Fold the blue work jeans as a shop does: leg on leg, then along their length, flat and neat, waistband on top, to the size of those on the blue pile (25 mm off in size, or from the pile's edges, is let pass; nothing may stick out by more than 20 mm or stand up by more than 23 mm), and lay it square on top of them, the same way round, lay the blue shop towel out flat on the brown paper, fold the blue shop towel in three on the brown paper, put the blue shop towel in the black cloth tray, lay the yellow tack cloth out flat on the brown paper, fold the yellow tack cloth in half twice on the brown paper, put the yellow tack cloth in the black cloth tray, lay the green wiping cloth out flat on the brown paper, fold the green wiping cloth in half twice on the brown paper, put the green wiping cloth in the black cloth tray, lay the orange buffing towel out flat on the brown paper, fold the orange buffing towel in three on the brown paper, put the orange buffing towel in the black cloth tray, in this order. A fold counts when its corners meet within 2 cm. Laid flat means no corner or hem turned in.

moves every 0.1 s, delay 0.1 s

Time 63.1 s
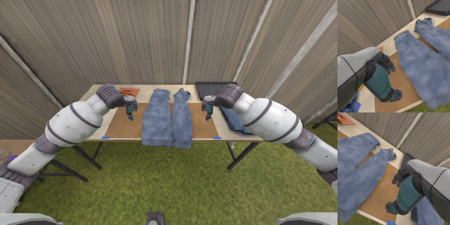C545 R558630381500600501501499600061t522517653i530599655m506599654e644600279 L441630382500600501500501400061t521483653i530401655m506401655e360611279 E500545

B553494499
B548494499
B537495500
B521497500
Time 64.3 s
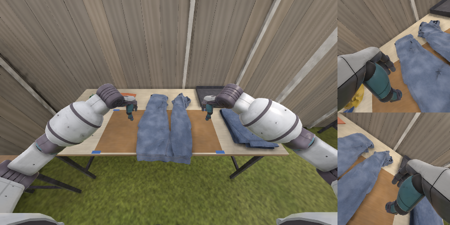C545 R558632380500600500501500600061t522517653i530599655m506599654e643600278 L441631380500600500500500400061t521483653i530401655m506401655e360611278 E500545

hold
hold
R500503501 L500503501
R500512500499500500500e497515499 L500512500499500500500e503513499
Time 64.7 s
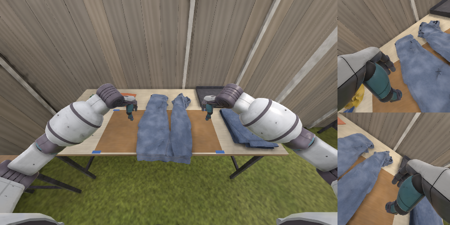C545 R558631380500600500501500600061t522517653i530599655m506599654e644600279 L441631381500600500500500400061t521483653i530401655m506401655e360611279 E500545

R500521498498500500500e495529500 L500521498498500500500e505527500
R500529497498500500500e496539501 L500529497498500500500e505536501
R500526500e496540501 L501526500e505538502
R500526500e495539501 L500526501e505537502
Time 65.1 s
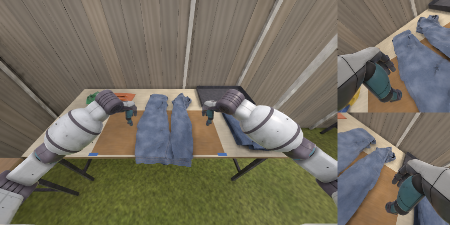C545 R558635371500600498501502600061t522517653i530599655m506599654e642605270 L441635372500600497500497400061t521483653i530401655m506401655e361615270 E500545

R500522500e496536503 L500521500e504534503
R500519501e497533504 L500518500e504532504
R500517501e497532504 L500518500e504530505
R500517501e497531504 L500517501e503529505
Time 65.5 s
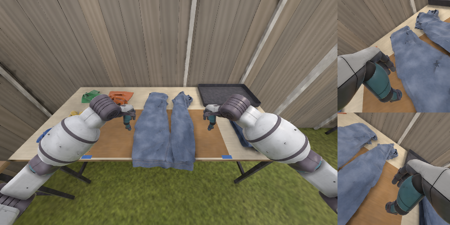C545 R558634363500600498501502600061t522517653i530599655m506599654e641609262 L441634363500600498500498400061t521483653i530401655m506401655e363619262 E500545

R500517501e497531503 L500517501e504529504
R500516501e496530503 L500516501e504529504
R500515501501500500500e496529503 L500515501501500500500e504528504
R500516501e495531502 L500516501e505529503
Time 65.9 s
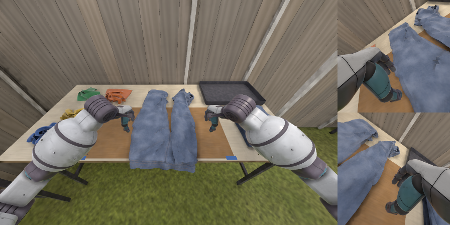C545 R558630357500600498501502600061t522517653i530599655m506599654e639612257 L441629357500600498500498400061t521483653i530401655m506401655e365620258 E500545

R500514501e494531503 L500515501e506529504
R500508501501500500500e493527505 L500508502501500500500e506525507
R500501501 L500501501
Re496506501 L500499500
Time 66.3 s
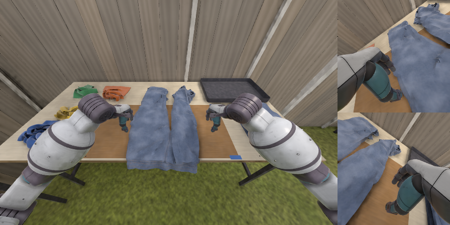C545 R558625354499600500500500600061t522517653i530599655m506599654e637614255 L441625354501600500500500400061t521483653i530401655m506401655e367622256 E500545

Le503501500
hold
hold
R496501494500492499500 L517499510500508501500
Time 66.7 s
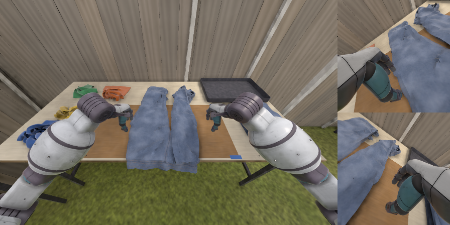C545 R558624354499600500500500600061t522517653i530599655m506599654e636616255 L441624354500600500500500400061t521483653i530401655m506401655e368624257 E500545

R492501487500484499500 L534498519500516501500
R491501485500482500500 L540498522500519500500
R491502485500481501500 L540498522500519499500
R490501484500481501500 L539497522500518499500
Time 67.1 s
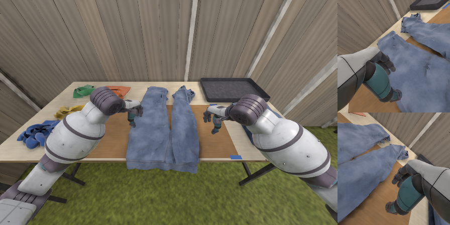C545 R555624349501600500479500598061t522517653i530599655m506599654e639614252 L454623362499600500477499403061t521483653i530401655m506401655e373624267 E500545

R491499484500481501500 L539497521500518499500
R491500485499481501500 L540499521500519500500
R491501485499481501500 L540499522501519500500
R491501486499481501500 L539498523501519499500
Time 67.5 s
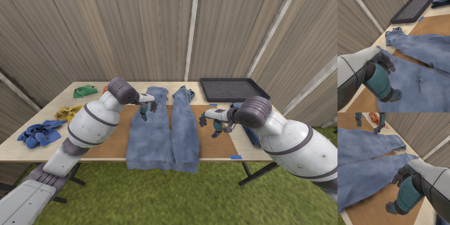C545 R551624342501600500452500588061t522517653i530599655m506599654e644609249 L472622371498600499451499413061t521483653i530401655m506401655e384622281 E500545

R491500485500481501500 L539498523500519499500
R490500484500481501500 L539498523500519499500
R491501484499482500500 L539499523500519499500
R491504486499482500500 L539503523500518499500
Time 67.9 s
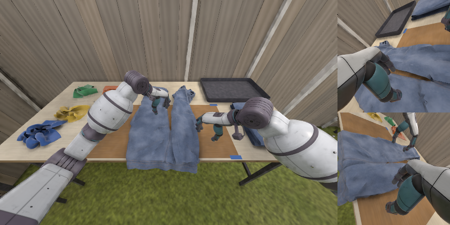C545 R547624336501600501429500570061t522517653i530599655m506599654e647605248 L489621382499600500428499430061t521483653i530401655m506401655e395618294 E500545

R490507488499481501500 L540508523500518499500
R490509488499481501500 L540512522500519499500
R490510488499481501500 L540512522501519499500
R490510488499481501500 L540513522501518499500
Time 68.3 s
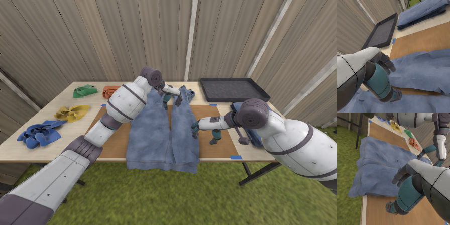C545 R543627330501600501412501548061t522517653i530599655m506599654e648604248 L506624391499600499412499453061t521483653i530401655m506401655e410614305 E500545

R490510488499481500500 L540513523500518499500
R490510489500482500500 L540513523500519500500
R491510489500482501500 L540513522501519500500
R491510488499481501500 L540513521501518499500
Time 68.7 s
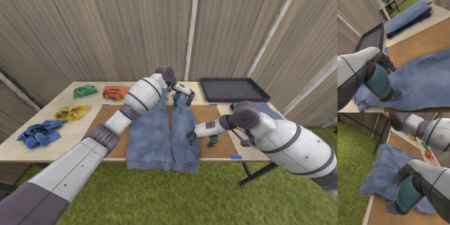C545 R538632325501600501402501521061t522517653i530599655m506599654e646605251 L524630401499600499402499481061t521483653i530401655m506401655e428607316 E500545

R491510488499483500500 L537511520501516499500
R495506494499490500500 L523506513501510500500
L508502504
R499499499
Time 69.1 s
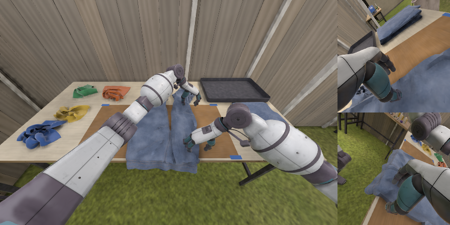C545 R535635321500600500400500501061t522517653i530599655m506599654e643607254 L536634408499600500400499500061t521483653i530401655m506401655e446597323 E500545

R498499499500500500500
R500500500 L499500500500500500500
L500501500
R501504500 L501505500
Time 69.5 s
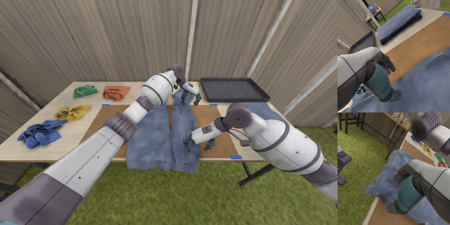C545 R535635321500600500400500501061t522517653i530599655m506599654e643608254 L536634408499600500400499500061t521483653i530401655m506401655e447597323 E500545

R500510500 L501512500
R500515500 L501517500
R501516500 L501518500
R501516500 L500517500
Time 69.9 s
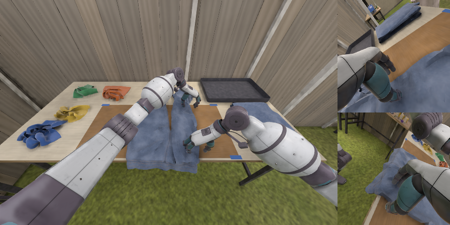C545 R535640321500600500400500501061t522517653i530599655m506599654e643609253 L537639408499600500400499500061t521483653i530401655m506401655e448598322 E500545

R500516500 L500517500
R500513500 L500514499
L500508499
hold
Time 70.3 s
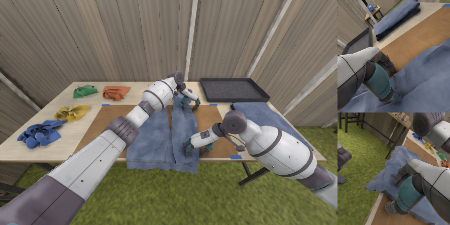C545 R536645322500600500400500501061t522517653i530598655m506598654e643610251 L537645408499600500400499500061t520483653i530401655m506401655e449601321 E500545

hold
Rm500501501 Lt502500500
R500504500i501500500
Rt500503500i501498500m500499501 Lt502498500i500502500m500502500
Rt500505500i500495500m500496500 Lt501495500i500505500m500505500
Rm500495500
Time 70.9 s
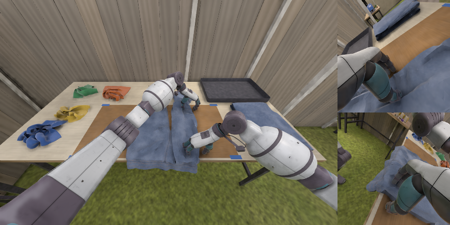C545 R535645322499600500400499501059t522518653i530598654m506598654e643610251 L537645408499600500400499500060t520483653i530402655m506402655e449601321 E500545

Rt500504500i500495500 Li500505500m500505500
Rt500504500i500495500m500496500 Lt501496500i500505500m500505500
Ri500495500m500496500 Lt501496500i500505500m500505500
Rt500503500i500495500m500496500 Lt501496500i500505500m500505500
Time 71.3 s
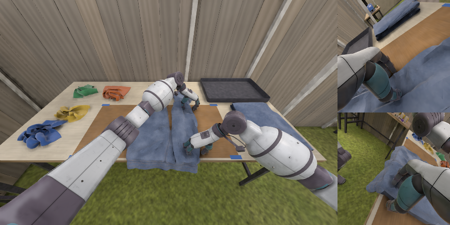C545 R535645322499600500400499501050t522524653i530594655m506593654e643610251 L537645408499600500400499500052t520480653i530407655m506409655e449601321 E500545

Rt500503500i500495500m500496500 Lt501495500i500505500m500505500
Rt500503500i500495500m500496501 Li500505500m500505500
Rt500503500i500495500m500496501 Lt501495500i500506500m500505500
Rt499503500i500495500m500496500 Lt501495500i500506500m499505500
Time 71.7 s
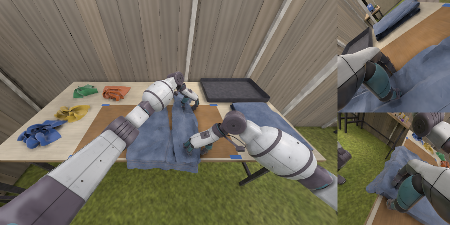C545 R535645321499600500400499501043t522527653i529590655m506589654e643610251 L537645408499600500400499500045t521478653i530412655m506415655e449601321 E500545

Rt499504500i500495500m500495500 Lt501495500i500506500m499505500
Ri500494500m500495500 Lt501494500i500506500m500505500
Rt500504500 Li500506500m500505500
Rt500504500i501494500m500495500 Lt501494500i500506500m500505500
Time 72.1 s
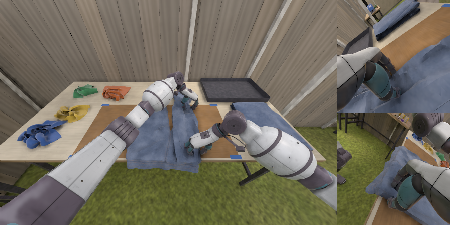C545 R535645322499600500400499501034t521530653i529585655m506584654e643610251 L537645408499600500400499500036t521476653i530419655m506421655e449601321 E500545

Rt500504500i501494500m500495500 Lt501494500i500507500m500505500
Rt500504500i500494500m500495500 Lt501493500i500507500m500505500
Rt500504500i500493499m500495500 Lt501493500i500507500m500506500
Rt500504500i500493499m500495500 Lt500492500i500507500m500506500
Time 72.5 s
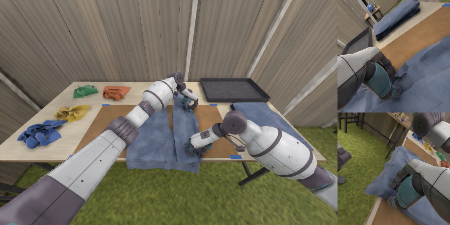C545 R535645322499600500400499501025t521535653i530580655m506580654e643610251 L537644408499600500400499500025t521472654i530426655m506427655e449601321 E500545

Rt500504500i500493499m500495500 Lt500498500i500508500m500506500
Rt500505500m500495500 Li500508499m500506499
Rt500505500i500501500m500496500 Li500509498m500506499
Rt500506500m500496500 Lm500506499
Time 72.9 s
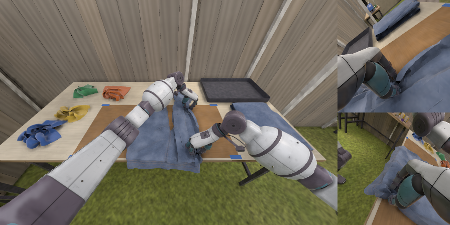C545 R535645322500600500400500501016t521538654i530575655m506574654e643610251 L537644408499600500400499500017t521471654i530434656m506434654e449601321 E500545

R501501501t500506500i500502500m500495500 L499502501i500505499m500505500
R500494500t501507499m500500501 L498494501t501487498i500506498m500501499
R498487500t501507499m500501500 L497486501t502477495i499512495m501503498
R497482500t500506499 L498481500t503469491i499517492m501506496
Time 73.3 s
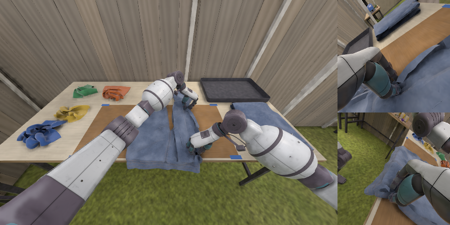C545 R535643321500600500400500501010t521544653i530577654m506572655e642610251 L536642408499600500400499500006t521466653i530440654m506439654e448600321 E500545

R497481500t500504500 L499480500t502476492i499514494m501507497
R498481500t500503500 L499480500
R498482500t500503500 L498480501i498516493m500503499
R497482500t500504500 L498480501t504481494m500504499
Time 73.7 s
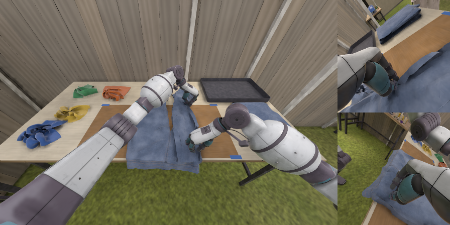C545 R534634321500600500400500501005t522550653i530577654m506573655e642608255 L536634408499600500400499500000t519454650i530441654m507444651e447598322 E500545

R497485500t500501499i500498499m500499499 L498484501
R498492500t501510496i500492498m500495498 L499492500t504485495i496510495
Rt499500500i500498500m500498500 Lt504485495i496509495
Rt499498501i500498501m500497501 L500500500i495507496m500501498
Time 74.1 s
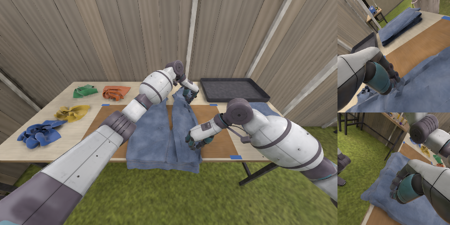C545 R533629321500600500400500501000t522555651i530573653m506570653e642607258 L535628408499600500400499500000t520449650i534447652m506444652e446596324 E500545

Ri500499501m500497501 Li495503497m500500498
Rt500498501i500496500m500496500 Li496505496
Ri500495500m500496500 Li499510494
R500499499i500495500m500497500 L500500499
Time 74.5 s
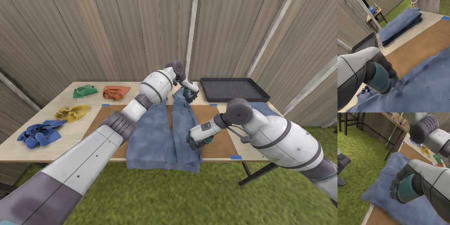C545 R533629321500600500400500501000t521552653i530571654m506567654e642607258 L535628408499600500400499500000t519446649i530442653m506441652e446596324 E500545

Ri500495500 Li499511495
Rt501503499i500498499
Rt502513496i500493497m500496498 L499500500
Rt503521492i499488495m500493497
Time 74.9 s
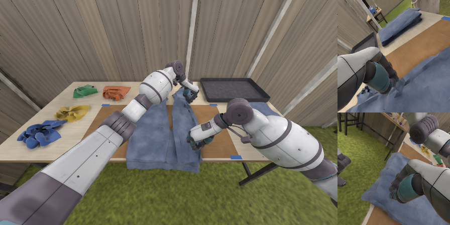C545 R533629321500600500400500501000t521552653i530567654m506564654e642607258 L535628408499600500400499500000t518446649i529442653m506441652e446596323 E500545

Rt503525490i499484494m501492496
Rt502510496i499495498m500504500 Lt504500501i500499500m500493502
R500501501t501478503i500518502m499530504 L498501500t503525505i501470505m498467505
R499501501t499450502i500545501m499553503 L497501500t500547506i501446504m498452505
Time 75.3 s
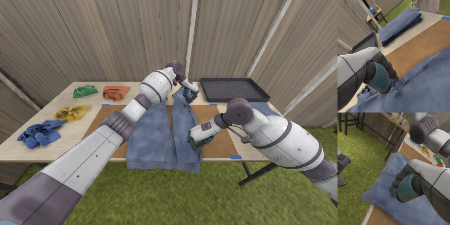C545 R533629321500600500400500501000t521555652i529568655m506564654e642607258 L535628408499600500400499500000t518446649i530440653m506438653e446596323 E500545

R498501501m500543501 L497501500t502545504i501446500m500455501
Rt500462499 L497501500t501534499i500467497
R499502500t501481498i500514498m501511497 L497502500t502518498m502485497
R499502500i500508499 L497502500
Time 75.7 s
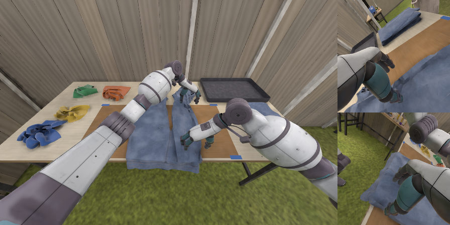C545 R533629321500600500400500501087t521504655i530611656m505612656e642607258 L534628408499600500400499500089t521495654i530384655m505388655e445596323 E500545

R499502500 L497501499
R499501501 L497501500
R499501501 L498501500
L499501500
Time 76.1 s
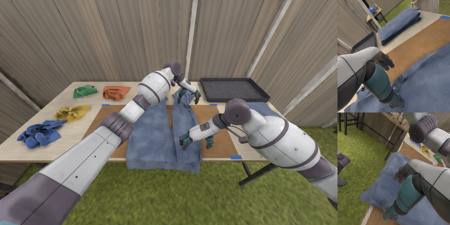C545 R532630322500600500400500501100t521497654i530618655m506618654e641608258 L532629408499600500400499500100t521502653i530383655m506382654e444597323 E500545

hold
hold
R501507500 L500507500
R501514500 L500515500e498503498
R501517499 L501519500
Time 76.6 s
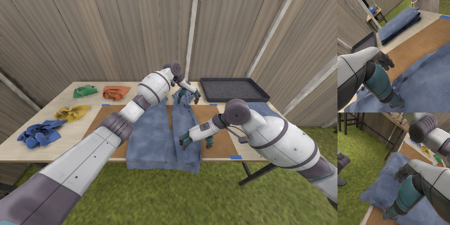C545 R532631322500600500400500501101t521497653i530618655m506618654e641608258 L532630408499600500400499500100t521502653i530383655m506382654e444597323 E500545

R501515500 L501517501
R501515500 L501517500
R500516500 L501517500
R501516500 L501517500
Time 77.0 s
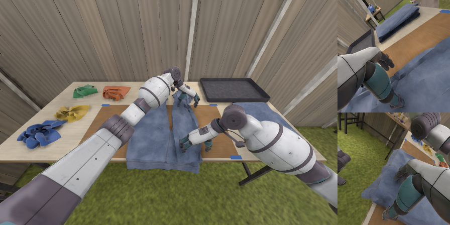C545 R532638322500600500400500501101t521497653i530618655m506618654e641610255 L532638408499600500400499500100t521502653i530383655m506382654e444599322 E500545

R501514500 L501516500
R501509500 L501510500
hold
hold
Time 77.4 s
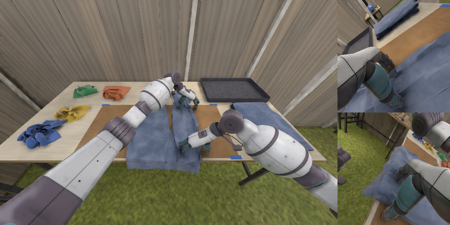C545 R533644322500600500400500501101t521497653i530618655m506618654e641611253 L533644408499600500400499500100t521503653i530383655m506382654e445601321 E500545

L499502500
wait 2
Rt500501500i500498500m500497501 Lt501497500i500502500m500503500
Rt500505500i500495500m500494501 Lt500493500i500506500m500506500
Rt500508500i500492500m500490500 Lt500490500i500509500m500509500
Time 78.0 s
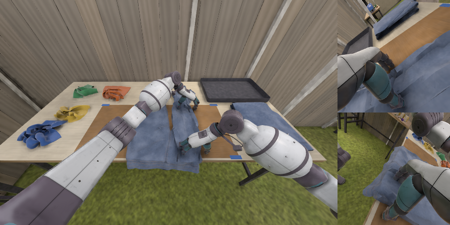C545 R533644322500600500400500501099t521498654i529617655m506617655e641611253 L533644408499600500400499500098t521502653i530384655m506383654e445601321 E500545

Rt500510500i500490500m500489500 Lt500488500i500510500m500511500
Rt500510500i500489500m500488500 Lt500487500i500511500m500511500
Rt500510500i500489500m500489500 Lt500487500i500511500m500511500
Rt500510500i500489500m500488500 Lt500487500i500511500m500511500
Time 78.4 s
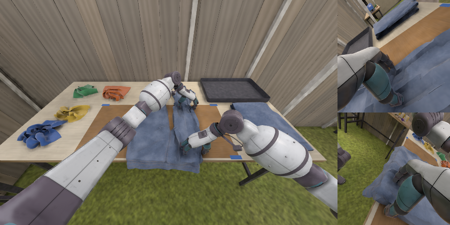C545 R533644322500600500400500501076t522509654i529606655m506604655e641611253 L533644408499600500400499500076t521492653i530396655m506396654e445601321 E500545

Rt500509500i500488500m500488500 Lt500487500i500511500m500511500
Rt500509500i500488500m500488500 Lt500488500i500511500m500512500
Rt500509500i500489500m500494500 Lt501489500i500505500m500505500
Rt500509500i500495500m500494500 Lt501489500i500505500m500504500
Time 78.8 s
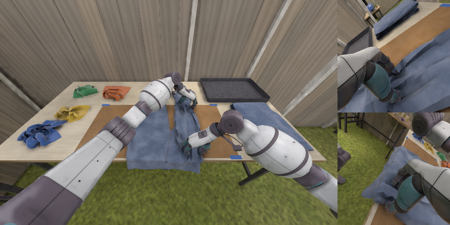C545 R533644322500600500400500501051t522520654i529592655m506591655e641611253 L533644408499600500400499500052t521482653i530410655m506410654e445601321 E500545

Rt500500499m500498499 Lt501500500i500502500m499500500
Rt501510498i500491498m500493498 Lt501490499i499509498m500505499
Rt501519496i500484497m500490498 Lt501480496i499515496m500509498
Rt501521496i500484496m500491498 Lt502474495i499517496m500510498
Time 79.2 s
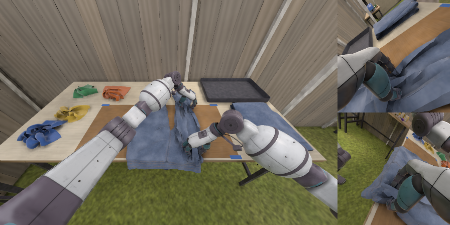C545 R533644322500600500400500501038t522527653i529585654m506585654e641611253 L533644408499600500400499500043t522477653i530416654m506413654e445601321 E500545

Rt501514497i500490498m500493499 L500502500t502478495i500513497m500508498
R500500500t500503500i500496500m500496500 Lt501490498i500507499m500506499
Rt500496502i500501502 Lt500499501i500503501m500503501
Rt500494502m500499501 Lt499502501i500501501
